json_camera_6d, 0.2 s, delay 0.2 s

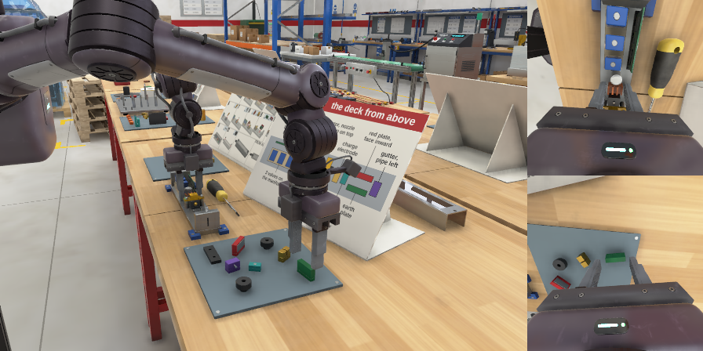R 74 136 736, 0 94 34, 53 29 -80, 52. L -182 47 1051, 0 94 34, 93 -12 35, 32. Base. Camera 1329, 0 -94 -34
{"right": {"position": [0.074, 0.136, 0.736], "rotation": [0.849, -0.182, 0.497, 0.529, 0.287, -0.799], "gripper": 0.052}, "left": {"position": [-0.182, 0.047, 1.051], "rotation": [-0.373, -0.313, 0.873, 0.928, -0.125, 0.351], "gripper": 0.032}, "base": [0.000, 0.000, 0.000]}

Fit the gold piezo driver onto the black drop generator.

{"right": {"position": [0.074, 0.136, 0.736], "rotation": [0.849, -0.182, 0.497, 0.529, 0.287, -0.798], "gripper": 0.052}, "left": {"position": [-0.181, 0.011, 1.051], "rotation": [-0.365, -0.314, 0.876, 0.931, -0.122, 0.344], "gripper": 0.025}, "base": [0.000, 0.000, 0.000]}
